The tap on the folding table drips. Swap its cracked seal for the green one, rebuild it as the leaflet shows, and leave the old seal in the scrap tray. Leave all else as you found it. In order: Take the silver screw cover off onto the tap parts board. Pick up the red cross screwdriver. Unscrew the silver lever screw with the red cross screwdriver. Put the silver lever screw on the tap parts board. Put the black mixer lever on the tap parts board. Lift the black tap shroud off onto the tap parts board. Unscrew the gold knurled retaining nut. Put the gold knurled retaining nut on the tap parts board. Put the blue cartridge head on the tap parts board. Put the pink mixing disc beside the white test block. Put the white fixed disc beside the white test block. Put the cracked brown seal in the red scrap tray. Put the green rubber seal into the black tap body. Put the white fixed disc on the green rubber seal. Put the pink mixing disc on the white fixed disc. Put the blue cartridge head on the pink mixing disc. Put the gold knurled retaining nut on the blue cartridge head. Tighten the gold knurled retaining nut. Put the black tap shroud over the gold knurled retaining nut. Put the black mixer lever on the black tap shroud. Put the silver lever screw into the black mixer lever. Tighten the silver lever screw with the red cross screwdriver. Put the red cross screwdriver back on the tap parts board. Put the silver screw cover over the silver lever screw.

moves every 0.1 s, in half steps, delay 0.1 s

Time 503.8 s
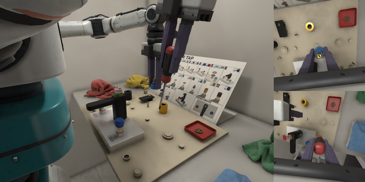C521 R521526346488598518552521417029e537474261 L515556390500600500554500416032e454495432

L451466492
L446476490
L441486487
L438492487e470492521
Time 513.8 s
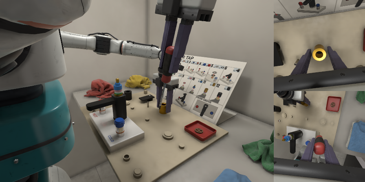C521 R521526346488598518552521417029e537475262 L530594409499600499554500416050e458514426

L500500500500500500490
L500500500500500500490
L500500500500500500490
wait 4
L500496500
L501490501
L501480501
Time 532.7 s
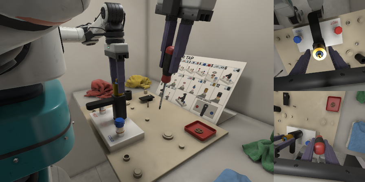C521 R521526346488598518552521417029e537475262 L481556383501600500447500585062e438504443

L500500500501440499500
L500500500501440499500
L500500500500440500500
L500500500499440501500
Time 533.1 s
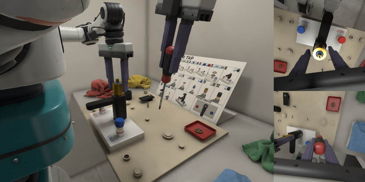C521 R521526346488598518552521417029e537475262 L481556383501600501415501552062e438503443

L500500500500440500500
L500500500500440500500
L499500499500440500500
L497500500500440500500
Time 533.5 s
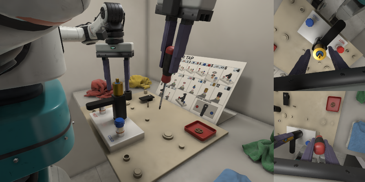C521 R521526346488598518552521417029e537475262 L480556384501600501400501509062e438503443

L499500501500440500500
L500500500500440500500
L500500500500440500500
L500500500500440500500
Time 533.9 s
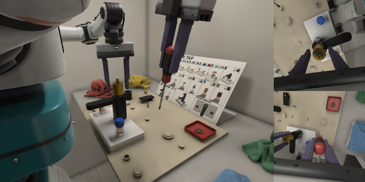C521 R521526346488598518552521417029e537475262 L479556384500600501407501463062e438503443

L500500500500440500500
L500500500500440500500
L500500500500440500500
L500500500500448500500
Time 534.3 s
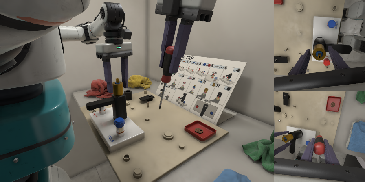C521 R521526346488598518552521417029e537475262 L479556383500600501434501425062e438502443

L500500500500472500500
L501500499500492500500
hold
hold
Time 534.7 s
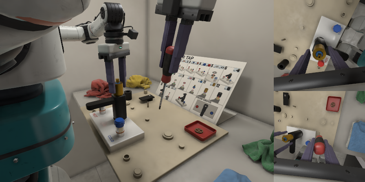C521 R521526346488598518552521417029e537475262 L479557383499600501454501411062e438502443

L499498501
hold
hold
L500500500500500500496
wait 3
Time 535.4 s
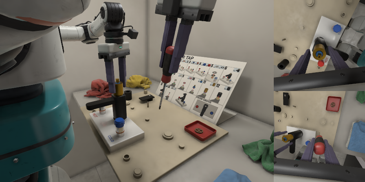C521 R521526346488598518552521417029e537475262 L479556383499600501454501411062e438502443

hold
L500500500500500500496
hold
L500500500500500500496
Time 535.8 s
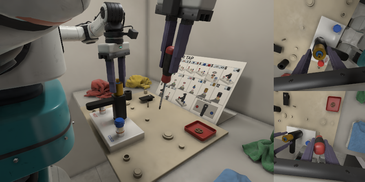C521 R521526346488598518552521417029e537475262 L479556383499600501454501411054e438502443

hold
L500500500500500500496
hold
L500500500500500500496
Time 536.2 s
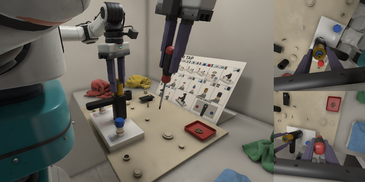C521 R521526346488598518552521417029e537475262 L479556383499600501454501411046e438502443

hold
L500500500500500500496
hold
L500500500500500500496
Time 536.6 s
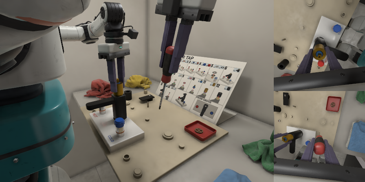C521 R521526346488598518552521417029e537475262 L479556383499600501454501411041e438502443

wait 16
L500500500500510500500
L500500500500540500500
L500500500500566500500
L500500500500576500500
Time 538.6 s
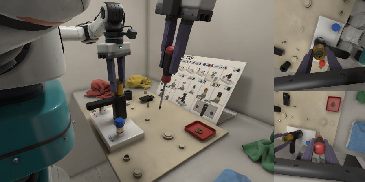C521 R521526346488598518552521417029e537475262 L479556383499600501442501418041e438502443

L500500500500578500500
L500500500500578500500
L500500500500578500500
L500500500500578500500
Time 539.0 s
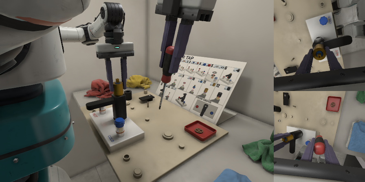C521 R521526346488598518552521417029e537475262 L479556384500600501407500465041e438504443

L500500500500578500500
L500500500500578500500
L500500500500578500500
L500500500500578500500
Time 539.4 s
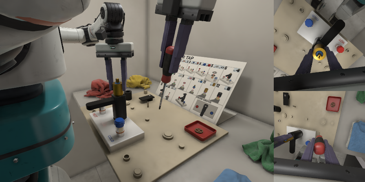C521 R521526346488598518552521417029e537475262 L480556384501600501403500523041e438505443

L500500500500578500500
L500500500500578500500
L501500501500578500500
L501500501500578500500
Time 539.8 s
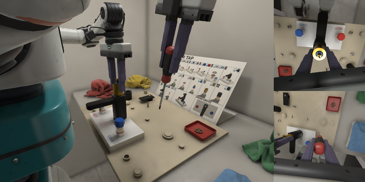C521 R521526346488598518552521417029e537475262 L481556383501600500433500574041e438506443

L500500500500576500500
L500500500500576500500
L500500500500578500500
L500500500500578500500
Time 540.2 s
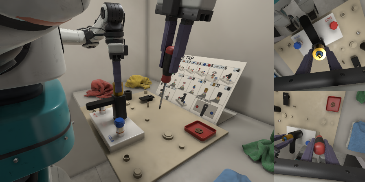C521 R521526346488598518552521417029e537475262 L481556383501600500486500599041e439507443

L500500500500578500500
L501500501500568500500
L501500501500538500500
hold
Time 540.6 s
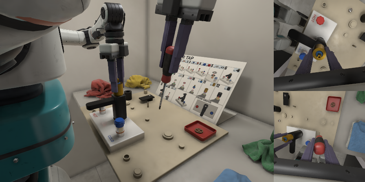C521 R521526346488598518552521417029e537475262 L481556382501600499542501591041e439508442

hold
L500500500500500500521
hold
hold
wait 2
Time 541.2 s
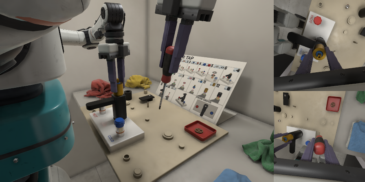C521 R521526346488598518552521417029e537475262 L481556382501600499546500589046e439508442

hold
hold
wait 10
L500500500500492500500
L500500500500470500500
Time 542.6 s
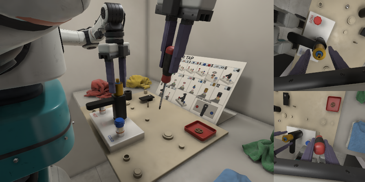C521 R521526346488598518552521417029e537475262 L481556382501600499545501589062e439508442

L500500500500448500500
L500500500500440500500
L500500500500440500500
L500500500500440500500
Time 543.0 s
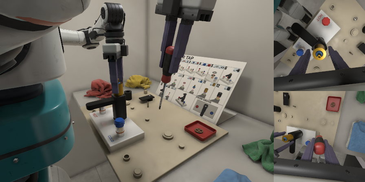C521 R521526346488598518552521417029e537475262 L481557382501600499509501600062e439508442

L500500500500440500500
L500500500500440500500
L500500500500440500500
L500500500500440500500
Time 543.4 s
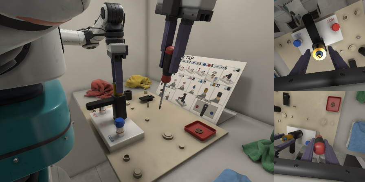C521 R521526346488598518552521417029e537475262 L481557383501600500463501593062e439508443

L500500500500440500500
L500500500500440500500
L500500500500440500500
L500500500501440499500
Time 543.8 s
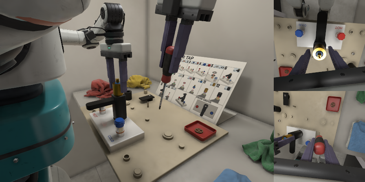C521 R521526346488598518552521417029e537475262 L481557383501600500425501566062e439508443

L500500500500440500500
L499500499500440500500
L500500500500440500500
L500500500500440500500
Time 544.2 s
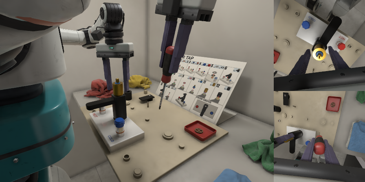C521 R521526346488598518552521417029e537475262 L480557384501600501403501526062e439508443

L500500500500440500500
L500500500500440500500
L499500501500440500500
L499500501500440500500
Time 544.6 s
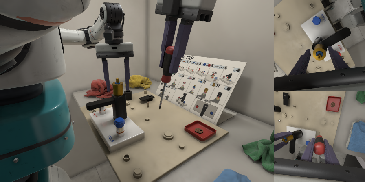C521 R521526346488598518552521417029e537475262 L480557384501600501402501480062e439508442

L500500500500440500500
L500500500500440500500
L500500500500440500500
L500500500500440500500
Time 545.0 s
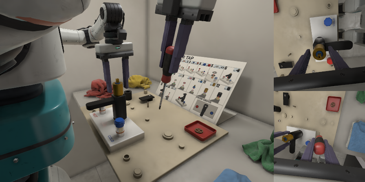C521 R521526346488598518552521417029e537475262 L479557384500600502422502438062e439507442

L500500500500440500500
L500500500500448500500
L500500500500472500500
L499500499499492501500
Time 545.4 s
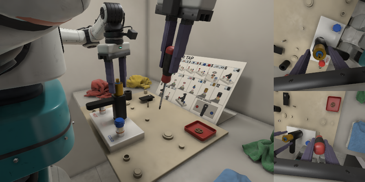C521 R521526346488598518552521417029e537475262 L479557383500600502453502412062e439507442

hold
L500500500
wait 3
L500500500501500499496
hold
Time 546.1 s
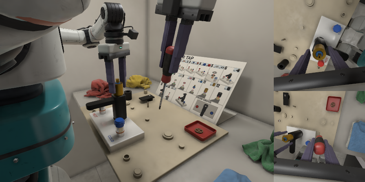C521 R521526346488598518552521417029e537475262 L479557383499600501454501411062e439507442

L500500500500500500500
hold
hold
L500500500500500500496
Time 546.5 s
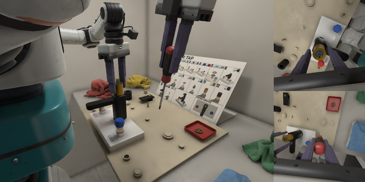C521 R521526346488598518552521417029e537475262 L479557383500600502454501411058e439507442

hold
L500500500500500500496
hold
L500500500500500500496
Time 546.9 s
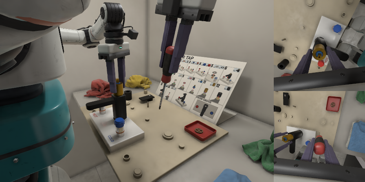C521 R521526346488598518552521417029e537475262 L479557383500600502454501411050e439507442

hold
L500500500500500500496
hold
L500500500500500500496
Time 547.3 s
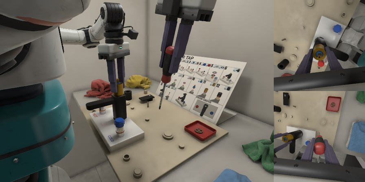C521 R521526346488598518552521417029e537475262 L479557383500600502454501411042e439507442

hold
L500500500500500500496
hold
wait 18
L501500501500510500500
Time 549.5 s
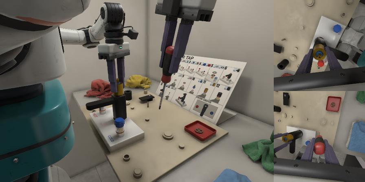C521 R521526346488598518552521417029e537475262 L479557383499600501454501411041e439507442

L501500501500540500500
L500500500500566500500
L500500500501576499500
L500500500501578499500
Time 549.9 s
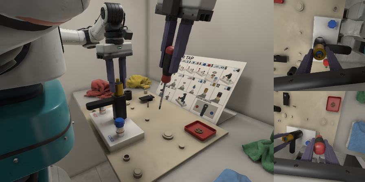C521 R521526346488598518552521417029e537475262 L479557383500600501426501433041e439508442

L500500500500578500500
L500500500500578500500
L500500500500578500500
L500500500500578500500
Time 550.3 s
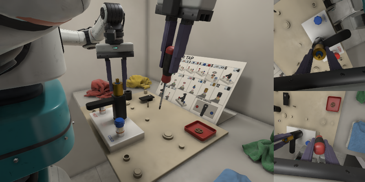C521 R521526346488598518552521417029e537475262 L480557384500600501401501486041e439508442

L500500500500578500500
L500500500500578500500
L500500500500578500500
L500500500500578500500
